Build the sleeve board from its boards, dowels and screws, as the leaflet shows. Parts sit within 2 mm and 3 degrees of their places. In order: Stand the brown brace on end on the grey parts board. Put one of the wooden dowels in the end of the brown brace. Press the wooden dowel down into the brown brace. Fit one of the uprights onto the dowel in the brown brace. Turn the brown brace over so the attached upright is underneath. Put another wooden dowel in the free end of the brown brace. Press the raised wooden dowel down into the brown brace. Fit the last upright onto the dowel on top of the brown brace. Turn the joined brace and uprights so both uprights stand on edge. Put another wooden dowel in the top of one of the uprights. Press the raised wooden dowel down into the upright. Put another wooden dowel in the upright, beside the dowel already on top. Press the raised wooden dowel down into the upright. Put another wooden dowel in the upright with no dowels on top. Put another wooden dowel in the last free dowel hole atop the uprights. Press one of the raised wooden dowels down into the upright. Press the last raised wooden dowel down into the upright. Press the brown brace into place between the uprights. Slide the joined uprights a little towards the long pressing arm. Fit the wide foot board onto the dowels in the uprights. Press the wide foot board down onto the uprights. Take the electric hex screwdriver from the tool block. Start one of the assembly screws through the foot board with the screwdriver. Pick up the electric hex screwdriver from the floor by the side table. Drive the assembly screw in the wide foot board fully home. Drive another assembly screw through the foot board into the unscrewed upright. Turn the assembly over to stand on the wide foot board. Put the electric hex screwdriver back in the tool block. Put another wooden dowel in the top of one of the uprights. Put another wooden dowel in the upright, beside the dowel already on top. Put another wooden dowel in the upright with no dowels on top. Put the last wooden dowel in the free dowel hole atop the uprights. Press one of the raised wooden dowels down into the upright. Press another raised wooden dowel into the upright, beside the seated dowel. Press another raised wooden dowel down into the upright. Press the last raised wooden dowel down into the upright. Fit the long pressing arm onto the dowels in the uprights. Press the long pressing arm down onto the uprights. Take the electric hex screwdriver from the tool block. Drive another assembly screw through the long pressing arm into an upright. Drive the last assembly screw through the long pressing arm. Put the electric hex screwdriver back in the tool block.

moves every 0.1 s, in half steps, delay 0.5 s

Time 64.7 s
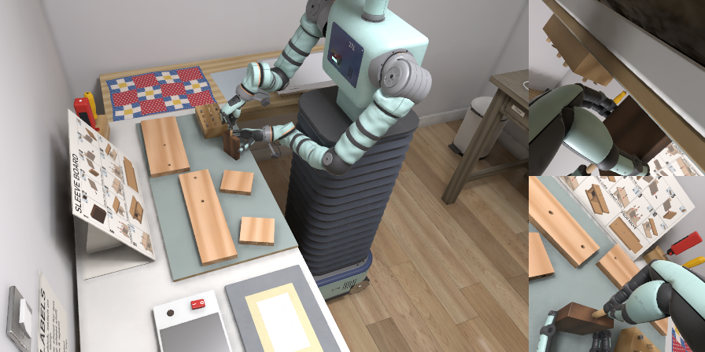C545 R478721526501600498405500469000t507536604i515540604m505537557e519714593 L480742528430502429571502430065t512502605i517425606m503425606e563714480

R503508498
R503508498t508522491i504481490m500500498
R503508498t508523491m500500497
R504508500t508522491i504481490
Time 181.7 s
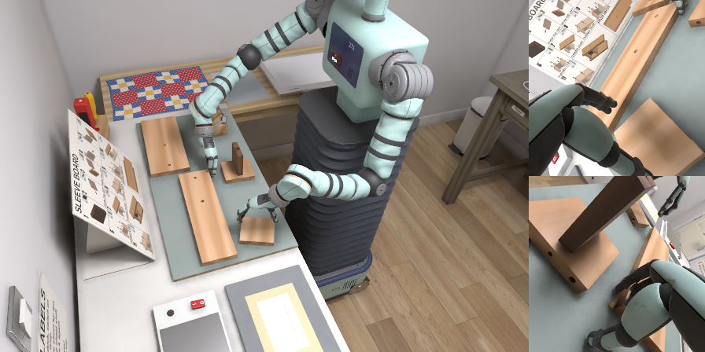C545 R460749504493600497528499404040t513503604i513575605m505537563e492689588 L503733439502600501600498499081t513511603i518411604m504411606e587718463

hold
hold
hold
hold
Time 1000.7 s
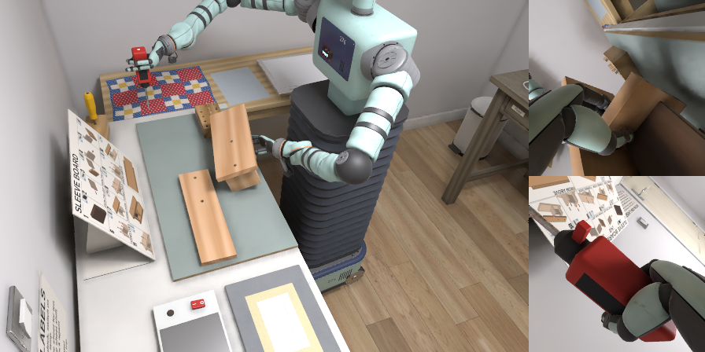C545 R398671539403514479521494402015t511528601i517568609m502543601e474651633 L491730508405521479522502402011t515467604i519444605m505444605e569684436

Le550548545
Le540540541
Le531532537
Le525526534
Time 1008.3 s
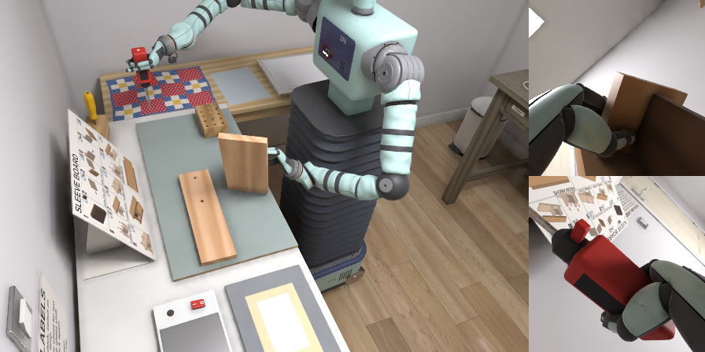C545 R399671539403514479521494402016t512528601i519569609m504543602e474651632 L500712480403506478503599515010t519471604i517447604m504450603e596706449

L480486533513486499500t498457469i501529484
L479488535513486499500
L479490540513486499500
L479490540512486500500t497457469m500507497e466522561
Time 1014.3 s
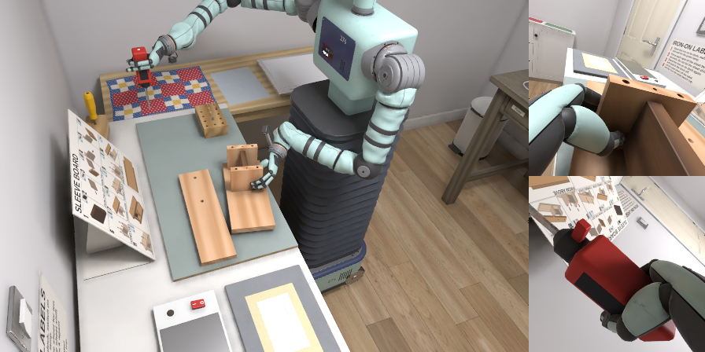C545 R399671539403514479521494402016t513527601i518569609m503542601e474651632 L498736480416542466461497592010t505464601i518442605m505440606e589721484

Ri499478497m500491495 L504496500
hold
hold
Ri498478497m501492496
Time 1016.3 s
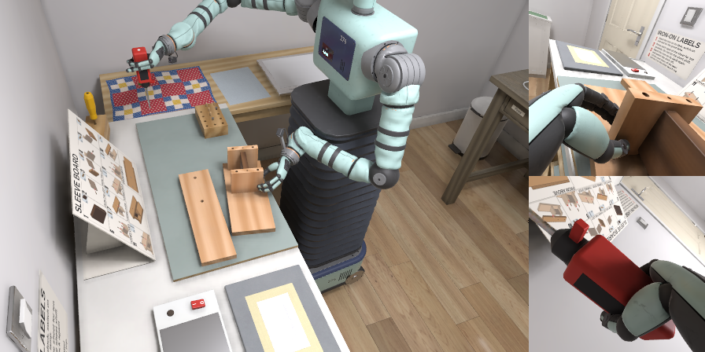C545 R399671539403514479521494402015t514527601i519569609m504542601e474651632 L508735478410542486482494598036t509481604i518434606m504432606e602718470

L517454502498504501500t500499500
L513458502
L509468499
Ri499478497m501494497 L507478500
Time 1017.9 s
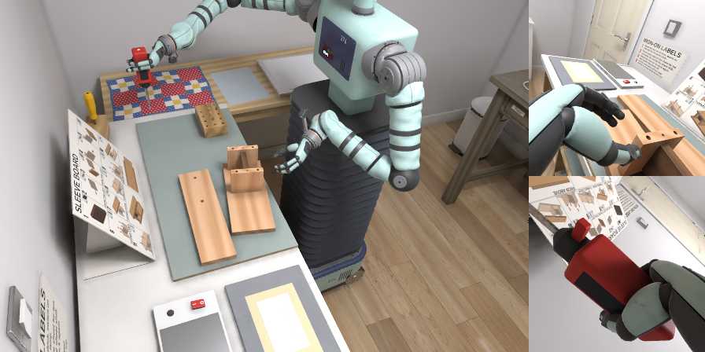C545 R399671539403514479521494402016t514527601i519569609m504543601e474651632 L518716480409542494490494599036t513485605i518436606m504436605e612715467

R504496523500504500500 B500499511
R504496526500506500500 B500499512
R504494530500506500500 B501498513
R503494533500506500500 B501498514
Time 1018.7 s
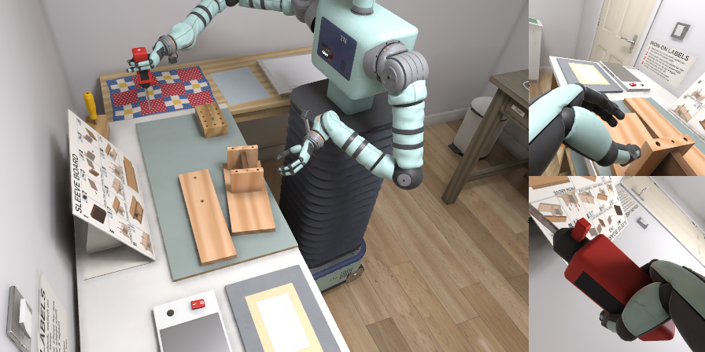C545 R399671539403513479520494402016t514527601i519569609m504543601e471650634 L521716478410542489485494599036t513485605i518436606m504436605e616715470

R504494542500508500500 B501498519
R503494545500508500500e513488527 B500498520
R502496547500508500500 B501498521
R503496549500510500500 B501497522
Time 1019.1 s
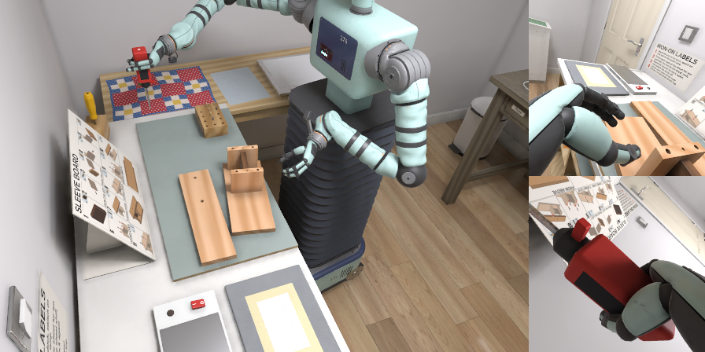C545 R399671540403514479521494402016t514527601i519569609m504543601e469649635 L524716476411542485480494598036t513485605i518436606m504436605e620715472

R503496549500510500500 B501497523
R504496551500510500500 B501497523
R505494553500510500500 B501497523
R504494554500510500500 B501498523
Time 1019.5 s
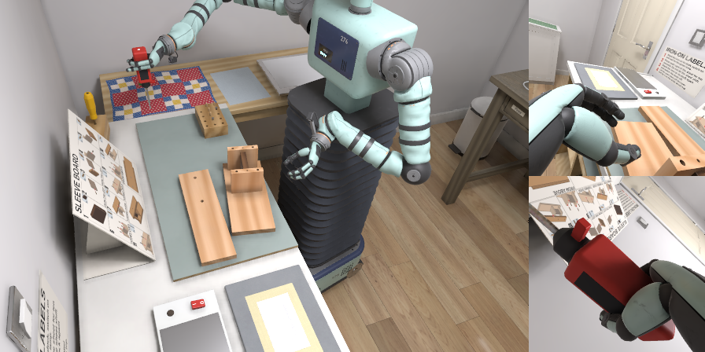C545 R399671539403514479521494402016t514527601i519569609m504543601e466647635 L528717474412542479474494596036t513485605i518436606m504436605e624716476

R504496554500508500500 B501498524
R504496551500510500500 B501497524
R503494552500510500500 B501497524
R504496554502510499500 B501497524
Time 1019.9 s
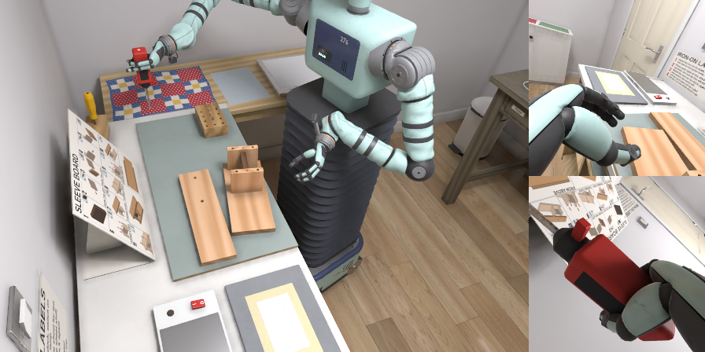C545 R399671540403514479520494402016t514527601i519568609m504543601e464644636 L533716471413542473468494594036t513485605i518436606m504436605e628716481

R504494554502510499500 B501497524
R504494554500510500500 B501497524
R505496553500510500500 B501497523
R504494551500510500500t505536479i498479497m500492496 B501498522
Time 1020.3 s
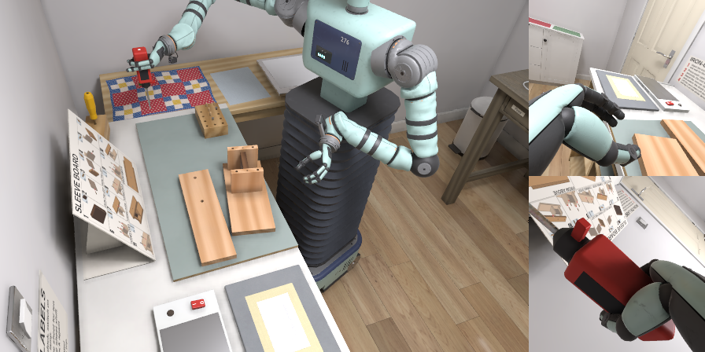C545 R399671539403513479520494402016t514528601i519568609m504543601e461640635 L538717469416542466461494592036t513485605i518436606m504436605e633716485

R503494549500510500500 B501498522
R505496548500510500500 B501497522
R504494546500508500500i499478497m502495497 B501497521
R502494547500508500500 B501498521
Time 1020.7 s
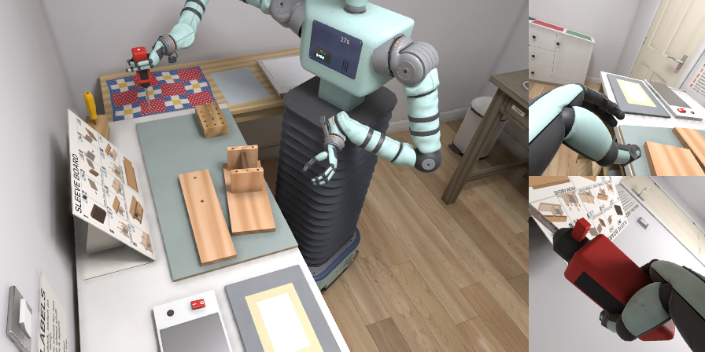C545 R399671540403514479521494402015t514528601i519568609m504543601e459635634 L544716468419542460453494588036t513485605i518436606m504436605e637716491

R503496545502508499500 B501498520
R504494539502508499500i499478497m500492496 B501498518
R504496539500508500500 B501498517
R505496536500508500500 B501498517
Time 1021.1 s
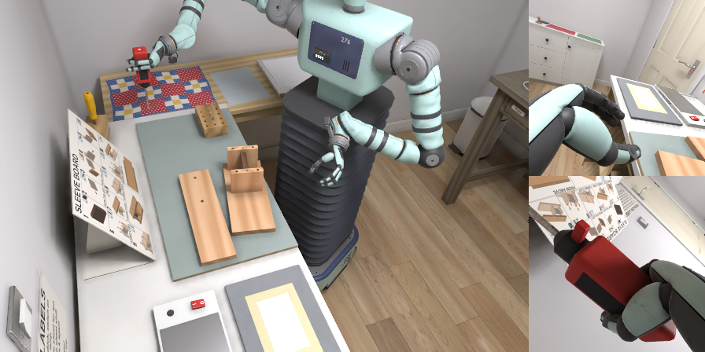C545 R399671539403513479521494402015t512528601i518569609m503542601e457628630 L550716466422542454447494585036t513485605i518436606m504436605e640716496

R503496533500506500500i498478497m501494497 B501498516
R502496531499506498500 B501498514
R503494528499506498500 B501499513
R504494526500506500500 B500499512
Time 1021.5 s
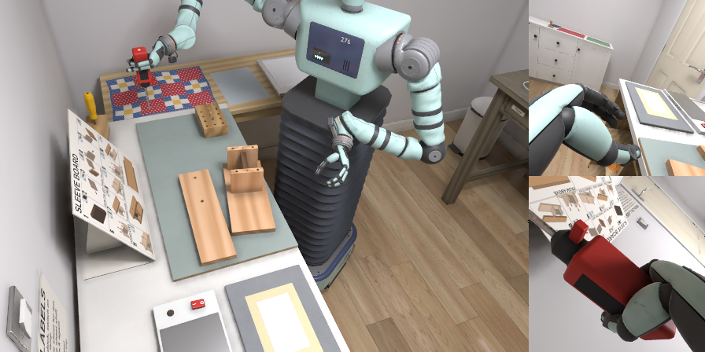C545 R399671539403514479521494402015t512528601i519569609m503543601e456622627 L554716466424542450443494582036t513485605i518436606m504436605e642715500

R504494523 B500499511
R503494521500504500500 B501499509
R503496517 B500499508
R501496513502502499500 B500499506
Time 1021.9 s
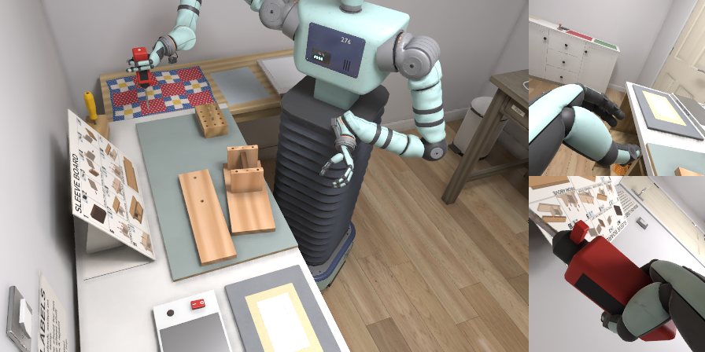C545 R399671539403514479521494402015t512528601i518569609m503543601e455617623 L557716465427542447439494579036t513485605i518436606m504436605e644716504

R503496512502502499500 B500499505
R504496507500502500500 B500499504
R505494504
hold
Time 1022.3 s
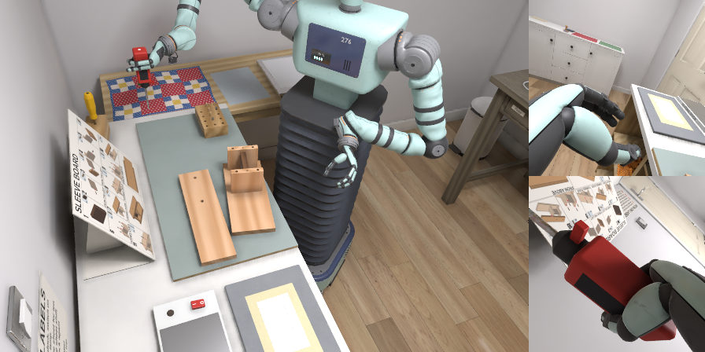C545 R399671539403513479521494402015t512528601i518569609m503543601e455615620 L560716465428542444437494577036t513485605i518436606m504436605e645716506

hold
R501496497
R495496496
R487498494500502500500
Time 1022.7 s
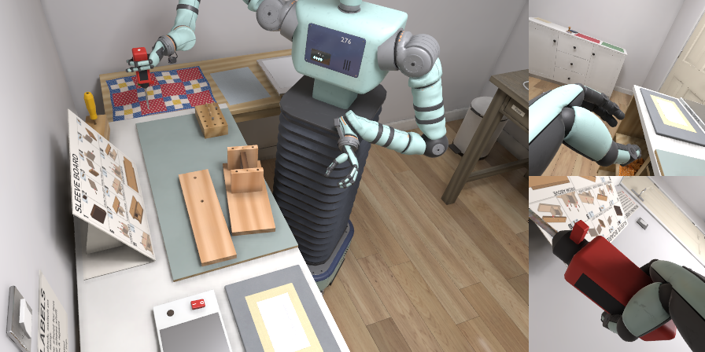C545 R399671539403514478521494402015t512528601i518569609m503543601e454614619 L561716465429542443435494576036t513485605i518436606m504436605e646716507

R481500491
R474500487500502500500
R466502485500504500500
R460502484500504500500
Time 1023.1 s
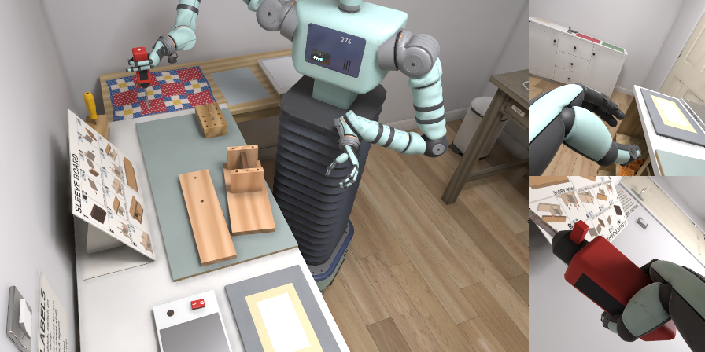C545 R398671539403514479521494402015t512528601i518569609m503543601e454614619 L561716465429542443435494576036t513485605i518436606m504436605e646716507

R457500481500504500500
R457502481500504500500
R459504482500504500500
R458504480500504500500
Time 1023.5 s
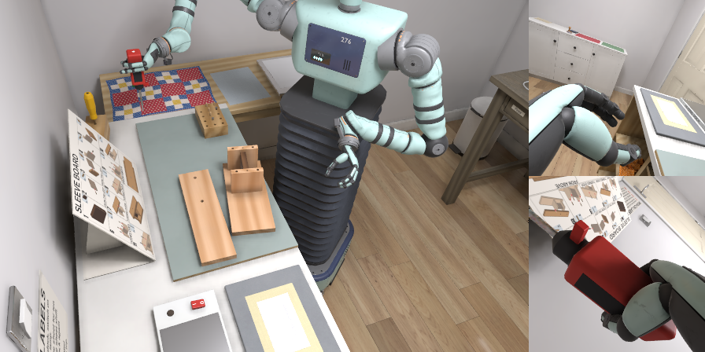C545 R392672537403513480519494402015t512528601i518569609m503543601e451619618 L561716465429542443435494576036t513485605i518436606m504436605e646716507

R455504482500504500500
R457504481500504500500t508536479i499478497m501494498
R458502480500504500500
R457500481500504500500
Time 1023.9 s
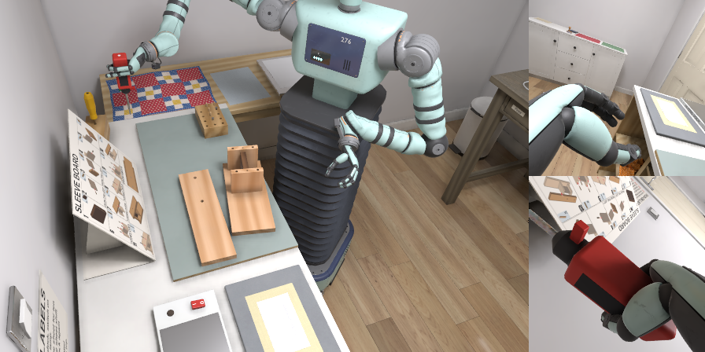C545 R382674533402513483516494401015t512528601i518569609m503543601e447627615 L561716465429542443435494576036t513485605i518436606m504436605e646715507

R457500481501504502500
R457502481501504502500
R457504481500504500500
R458508483500504500500i499478497m501493496
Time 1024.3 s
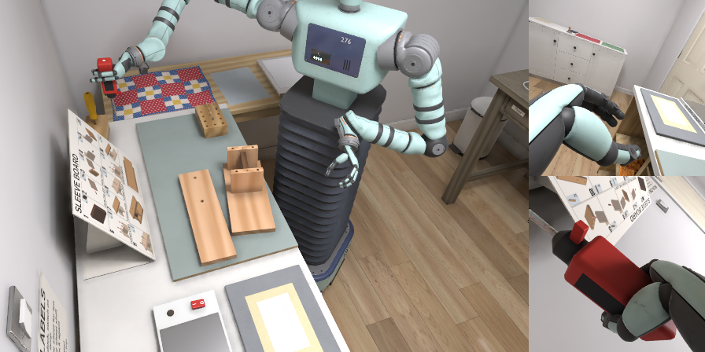C545 R371676528402512486513494401016t513528601i519569609m503543602e443635611 L561716465429542443435494576036t513485605i518436606m504436605e646715507

R460512484500504500500
R471520489
R483526494500502500500
R494524497
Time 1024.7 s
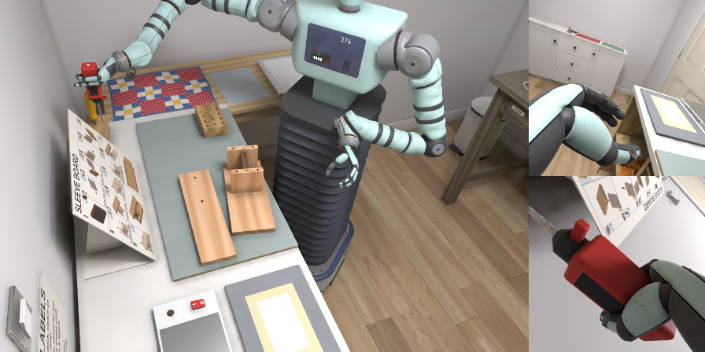C545 R360678524401512490510495401016t513528601i519569609m503543602e439643605 L561716465429542443435494576036t513485605i518436606m504436605e646715507

R503518501
R505512501
R505506501
hold
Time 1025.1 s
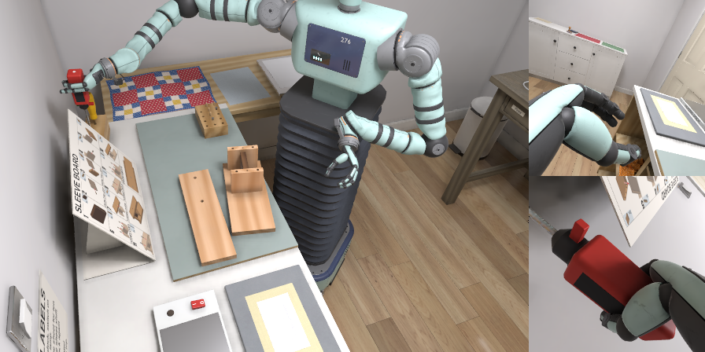C545 R351683521401512492508495400016t513528601i520569609m504543602e438652599 L560716465429542443435494576036t513485605i518436606m504436605e646715507

hold
hold
hold
hold
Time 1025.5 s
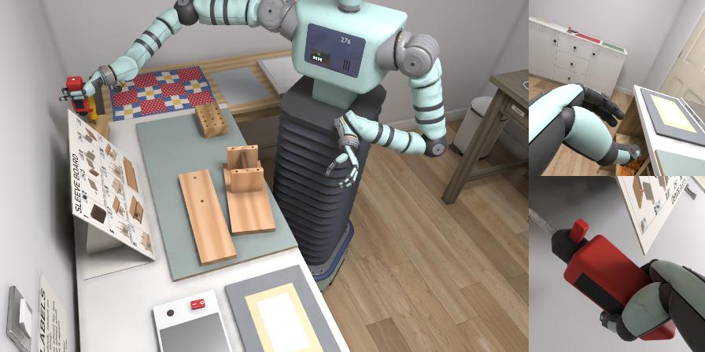C545 R351687521401512492507495400016t513528601i520569609m504543602e438655598 L561716465429542443435494576036t513485605i518436606m504436605e646715507

R505490501
R508488502
R508490502
hold
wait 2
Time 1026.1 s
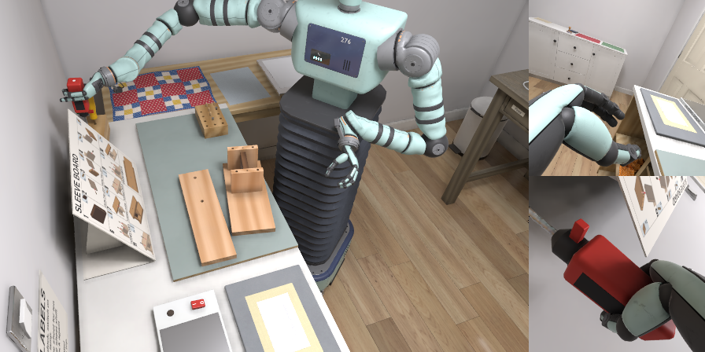C545 R351687521401512492507494400016t513528601i520569609m504543602e438655598 L561716465429542443435494576036t513485605i518436606m504436605e646715507

R505496501
R506500503
R506504503
R505506501
R504506500
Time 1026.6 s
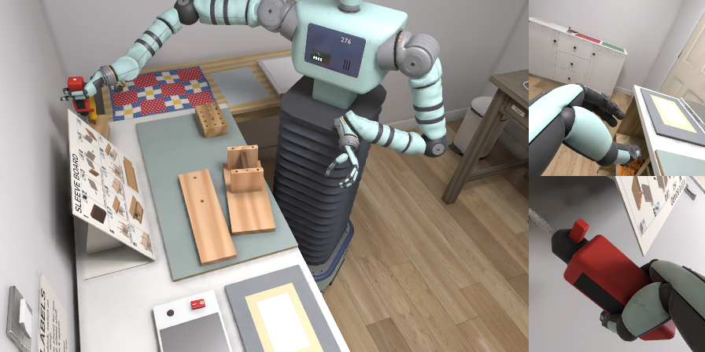C545 R352687521401512492507495400016t513528601i520569609m504543602e438654598 L561716465429542443435494576036t513485605i518436606m504436605e646715507

R503504501e499502494
R503504501
R503502501
R504504502
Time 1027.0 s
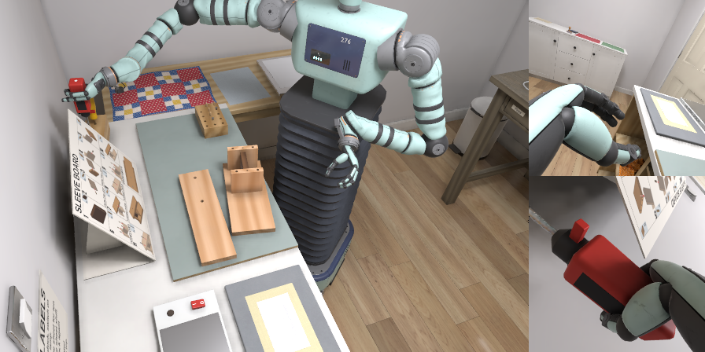C545 R352689521401512492507494400015t513528601i520568609m504543602e438655598 L561716465429542443435494576036t513485605i518436606m504436605e646715507

R504504502
R504504500
R504504500
R504504502
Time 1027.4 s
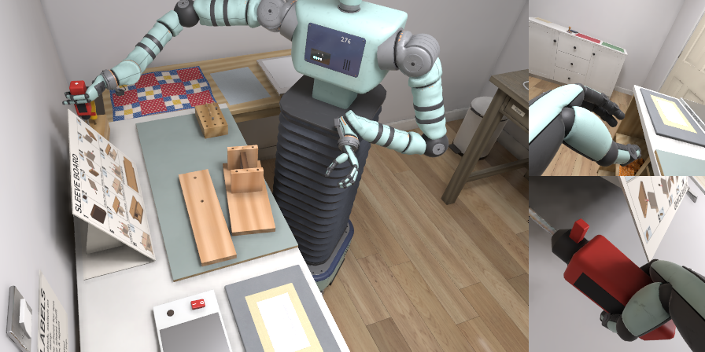C545 R352691521401512492507494400015t513528601i520568609m504543602e438656597 L561716465429542443435494576036t513485605i518436606m504436605e646715507

R504506502
R504506500
R504504500
R504504500t507536480i497478497m500492496
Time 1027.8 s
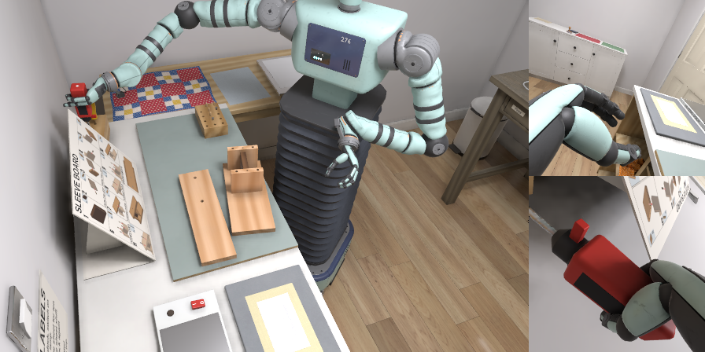C545 R352693521401512492507494400015t513528601i520568609m504543602e438658597 L561716465429542443435494576036t513485605i518436606m504436605e646715507

R504506500
R503506501
R503504501t508536479i499478497m502495498
R503506498
